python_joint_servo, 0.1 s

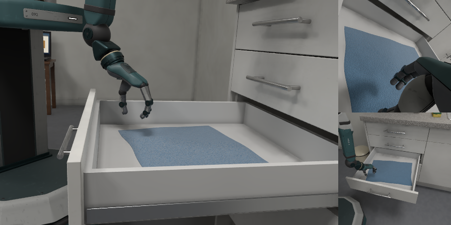R joints -7 55 134 -47 3, 456 68 542, 2 3 -100, 100 9 2, 51, tips 15 13 124, 21 80 126, 4 80 125. Torso joints 456. Camera 972 -556 738, -53 82 -23, 83 55 5
arm.servo_j([-0.127, 0.960, 2.334, -0.823, 0.047])
arm.gripper.move(0.051)
arm.move_thumb(0.015, 0.013, 0.124)
arm.move_index(0.021, 0.080, 0.126)
arm.move_middle(0.004, 0.080, 0.125)
torso.move(0.456)

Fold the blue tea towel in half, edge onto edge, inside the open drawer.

arm.servo_j([-0.128, 0.967, 2.330, -0.825, 0.050])
arm.gripper.move(0.052)
arm.move_middle(0.004, 0.079, 0.125)
